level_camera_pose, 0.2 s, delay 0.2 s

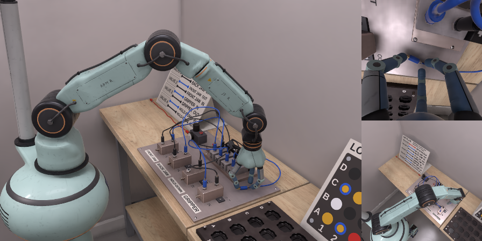R 223 730 1000, 2 100 5, 99 -3 16, 34, tips 0 -43 147, 14 8 147, -13 8 147. Camera 755, -1 44 90, 100 2 0
R556682500502600505599497516034t500500500i500500500m500500500

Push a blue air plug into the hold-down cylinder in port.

R556684500503600505599497516033
